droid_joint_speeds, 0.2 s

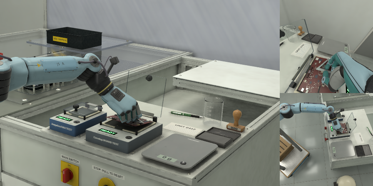R joints -79 88 -79 42 43 61 106, 748 604 61, 30 33 -90, 68 -73 -4, 0, tips 17 34 107, 19 53 108, 7 45 63, -10 43 56, -22 42 51. Torso joints 705. Camera 458 -837 605, 21 93 -29, 98 -20 4

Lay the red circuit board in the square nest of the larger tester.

[0.02, 0.03, 0.01, -0.03, 0.00, 0.00, 0.02, 1.00, 0.000, 0.000, 0.000, 0.000, 0.000, 0.000, 0.000, 0.000, 0.000, 0.000, 0.000, 0.000, 0.000, 0.000, 0.000, 0.000]
